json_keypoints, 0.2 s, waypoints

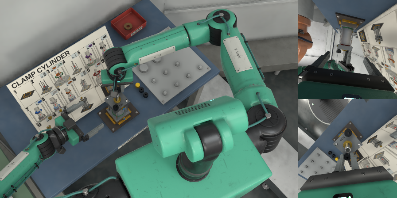R 512 -3 149, -1 0 -100, 35 94 0, 20. L 464 134 138, 26 -94 -21, 96 26 0, 110. Base. Camera -90 230 1436, 36 -22 -91, -46 -89 4
{"right": {"points": [512.7, -2.6, 269.1, 505.1, -21.4, 149.1, 518.9, 15.8, 149.0]}, "left": {"points": [433.0, 247.4, 162.5, 526.2, 151.1, 137.6, 401.3, 117.1, 137.9]}, "base": [0.0, 0.0, 0.000]}

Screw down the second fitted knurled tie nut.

{"right": {"points": [513.6, -2.4, 269.2, 499.0, -14.2, 149.3, 526.8, 9.7, 149.2]}, "left": {"points": [433.1, 247.3, 162.3, 526.4, 151.0, 137.4, 401.4, 117.0, 137.7]}, "base": [0.0, 0.2, 0.000]}
